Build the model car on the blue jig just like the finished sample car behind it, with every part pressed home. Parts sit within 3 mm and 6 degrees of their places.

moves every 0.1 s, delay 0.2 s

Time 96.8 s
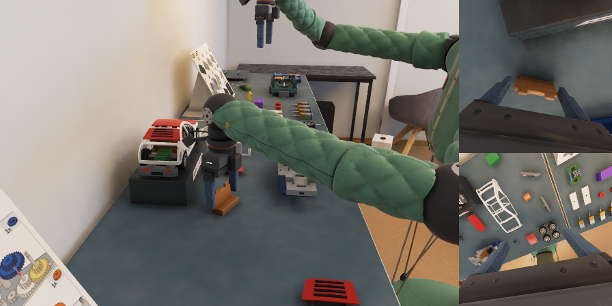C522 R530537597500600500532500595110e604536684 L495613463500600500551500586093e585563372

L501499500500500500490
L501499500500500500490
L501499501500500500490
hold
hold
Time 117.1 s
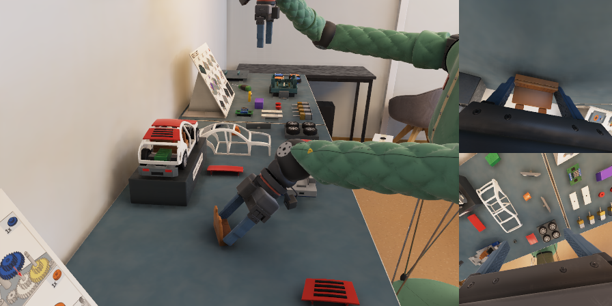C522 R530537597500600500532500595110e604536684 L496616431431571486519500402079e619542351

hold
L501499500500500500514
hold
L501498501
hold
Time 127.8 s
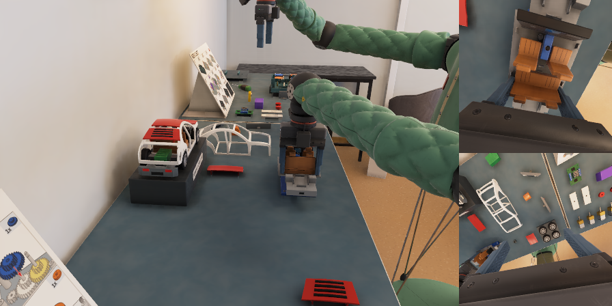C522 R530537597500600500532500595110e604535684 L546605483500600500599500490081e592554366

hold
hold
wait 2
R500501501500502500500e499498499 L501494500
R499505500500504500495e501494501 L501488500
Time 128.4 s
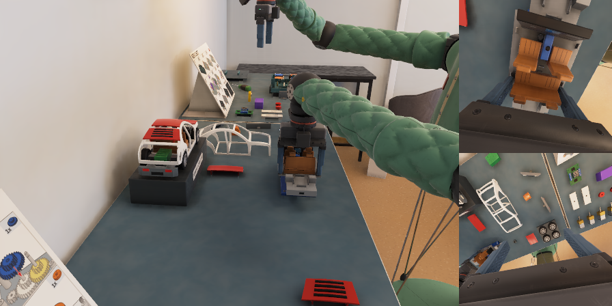C522 R530537597500600500532500595110e604535684 L546605483500600500599500490088e592554366

R498509500500506500500e502489501 L501480500
R496513500500508500489e503487501 L502474501
R494516501500511501500e503487501 L502468501
R493519500500514501492e502488501 L501465501500500500503
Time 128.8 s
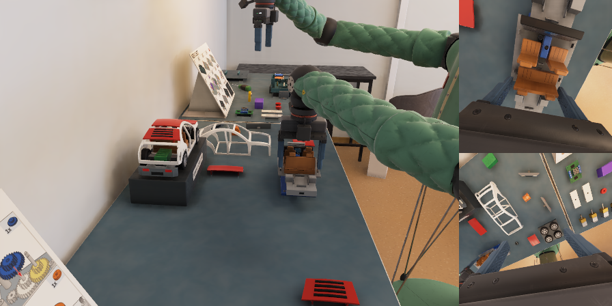C522 R528541597501600500538499592100e606532685 L546600483500600500599500490088e592552366

R491524500499517500500e502484500 L499470502500498500500
R490526500499518500493e499490497 L495479503501496501494
R489527500500518501500 L489488504502494501500
R488528500500518501493 L483494504503491502487
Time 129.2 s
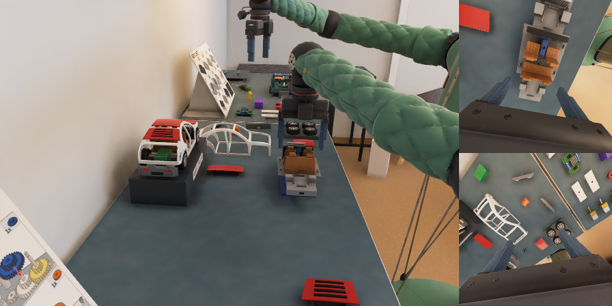C522 R524551597501600500558500582084e608525687 L545587484500600501600500492091e590549367

R489527500500518500500 L479499506504488502500
R490527500500518500492 L476501507505486503494
R490526500500518501500 L472502508506484504500
R489527500500518501493 L471502509506483504495
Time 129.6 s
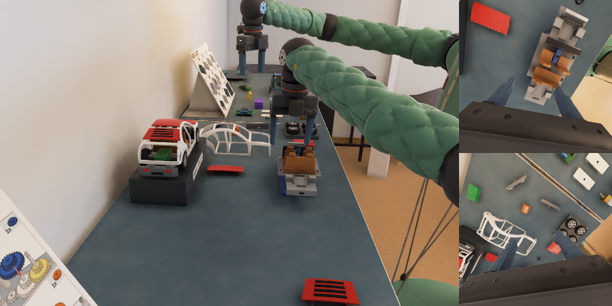C522 R519563596501600500578499563069e607528686 L537585486497600506600503507072e588550368

R489528500500518500500 L471503509506483503500
R489528499500518500493 L470503508506483503494
R490527499500518501500 L470503508506483504500
R490527499500518501493 L470502508505483504494
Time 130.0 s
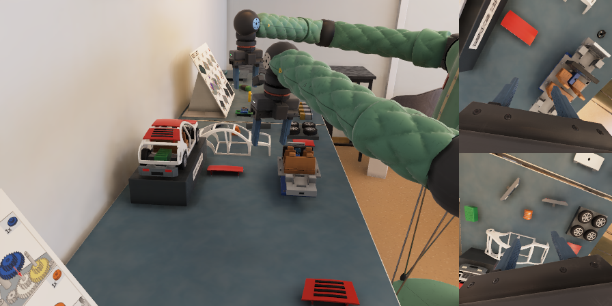C522 R513576596501600500592499540055e604533684 L524587489490599513595506532061e585552370

R490525500500517501500e491512491 L471501508505483504500e487505511
R491524500500516500497 L470502508506483504495
R493523500500513500500 L469502508506483504500
R495523500500509501500 L470502508506483504494
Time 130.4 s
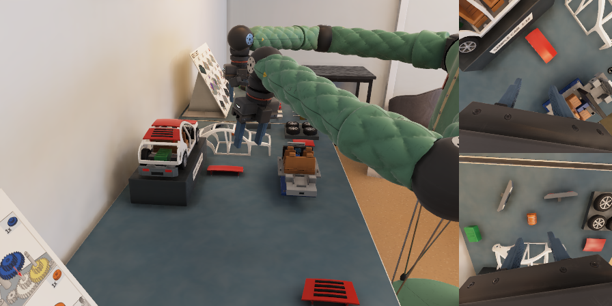C522 R508588595500600500599500514045e602538681 L510589492481597517583507556050e582554373

R497522501499506501500 L470502507506483504500
R500523500 L471502507506483504496
R501524501500501500500 L473502507505484504500
R501523501500500500503 L476501505504486503497
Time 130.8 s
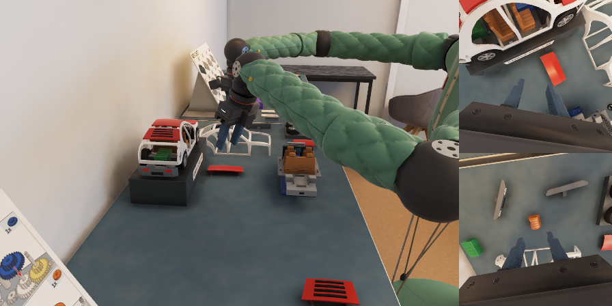C522 R506598595500600500600500501045e601543680 L496591495472594519565504576040e578557377

R502518500 L481500505504489503500e489505512
R502511500500500501497 L485500504503491502500
R502504500 L490499503502493502500
L494499502502496502500
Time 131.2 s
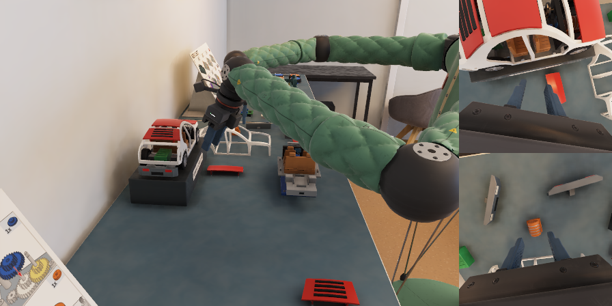C522 R506608595501600500600499501048e601549680 L486592497464592519549501587037e574559381

R501499501500500500500 L498498501501498501500
L500498501500499500503
L501498501
R501498500
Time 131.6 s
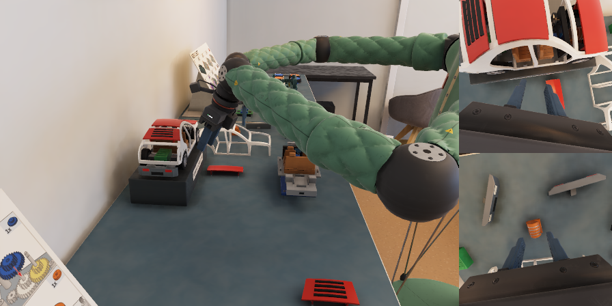C522 R506609595500600500600500501044e601549680 L483592497462591519544500590037e573560382

L502498501500500500496
hold
hold
L501498500500500501506
hold
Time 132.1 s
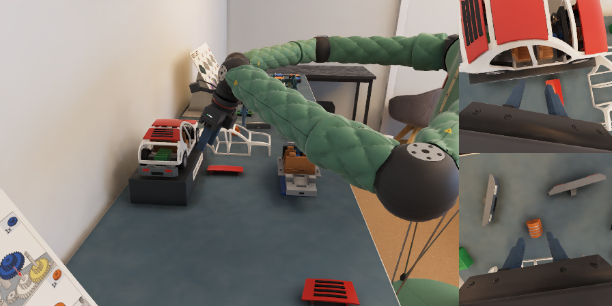C522 R506609595500600500600500501044e601549680 L483592498462591518544500590040e572560383

hold
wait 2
R502498501
R503497501
hold
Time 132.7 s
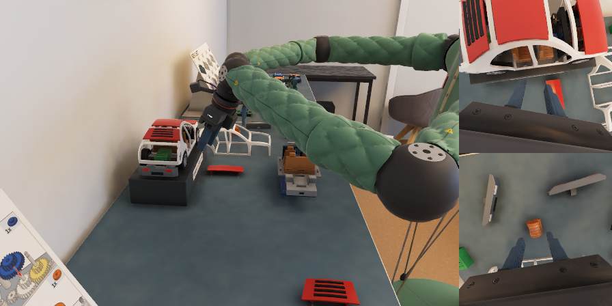C522 R506609595500600500600500501044e601549680 L483592497462590518544500590036e573560382

hold
hold
R501503500
R501507500
R501511500
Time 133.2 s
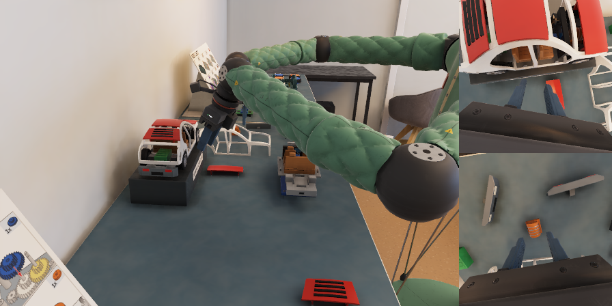C522 R506609595500600500600500501044e601549680 L483592497462590518544500590036e573560382

R500512500
R500511500
R501508500
R502504500
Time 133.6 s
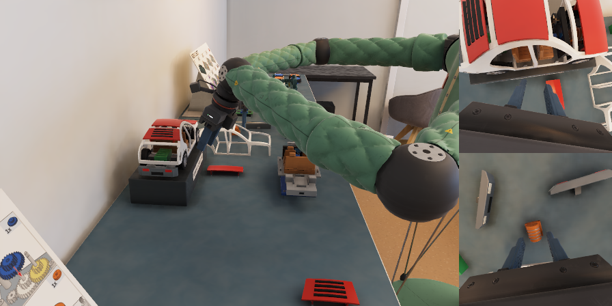C522 R506614595500600500600500501044e601552680 L483592497462590518544500590036e573560382

hold
R501499500
hold
hold
hold
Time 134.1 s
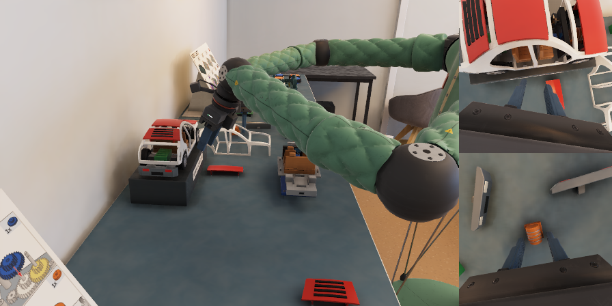C522 R506616595500600500600500501044e601553680 L483592497462590518544500590036e573560382

R501498500500500500460
R501498501500500500460
R502498501500500500460
hold
R501499500500500500476
hold
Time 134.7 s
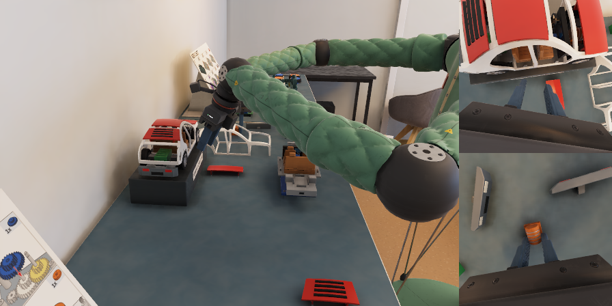C522 R506616595500600500600500501023e601553679 L483592497462590518544500590036e573560382

hold
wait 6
R502494501
R502488501
R501481500
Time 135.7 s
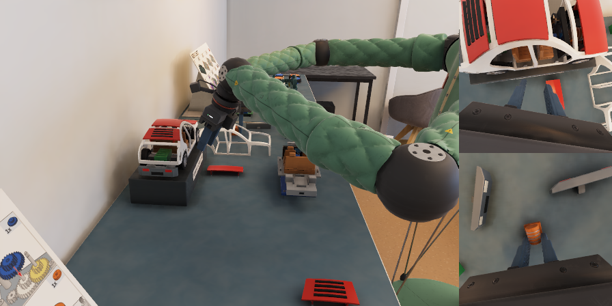C522 R506616595500600500600500501022e601553679 L483592497462590518544500590036e573560382

R501475500
R501467500
R502460500
R502458500
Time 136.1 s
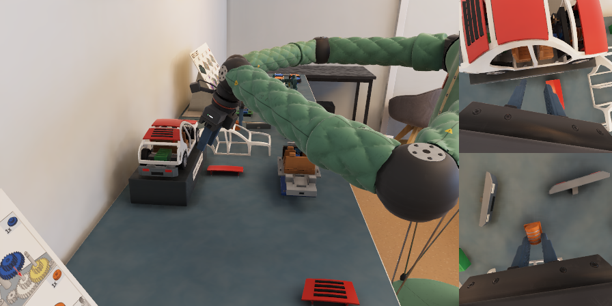C522 R506609595500600500600500501022e601550680 L483592497462590518544500590036e573560382

R502457499
R504464494
R506470489
R510479483500501500500
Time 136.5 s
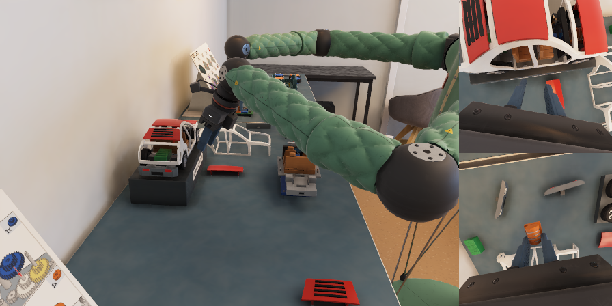C522 R506592595500600500600500501022e601542680 L483592497462590518544500590036e573560382

R514484477
R518492470500501500500
R521496463e487499483
R523498459500501500500
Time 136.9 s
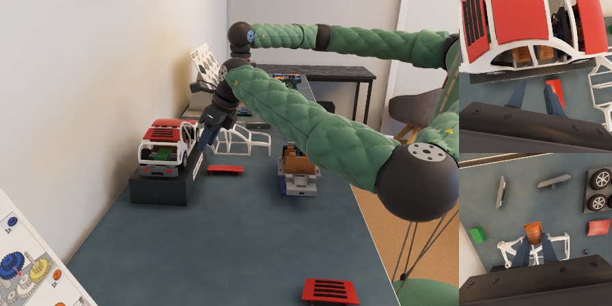C522 R510583587500600500600500500022e599537678 L483592497462590518544500590036e573560382

R524499457500502500500
R524499456499502500500
R524499456499502500500
R524498456
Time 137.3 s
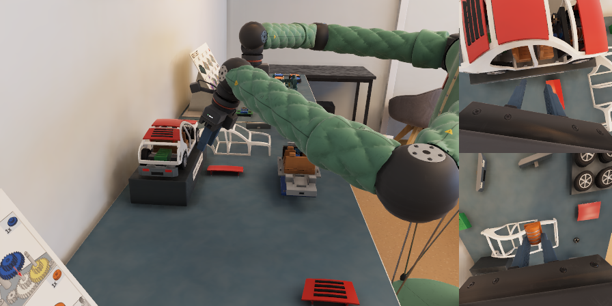C522 R519582570500600501600500498022e594536671 L483592497462590518544500590036e573560382

R525498455500502500500
R525497455
R524498455500501499500
R525498454500502499500
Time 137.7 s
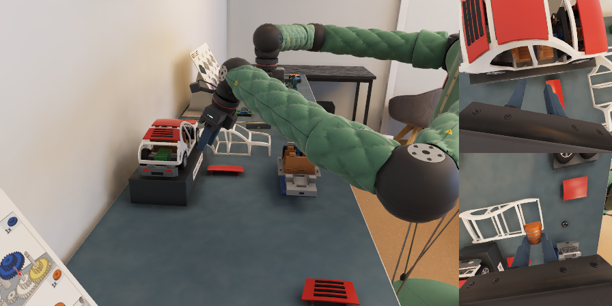C522 R529582550500600500600500495022e588535662 L483592497462590518544500590036e572560382

R524499456
R523498459499501501500
R521498462499501500500
R517500470500501500500
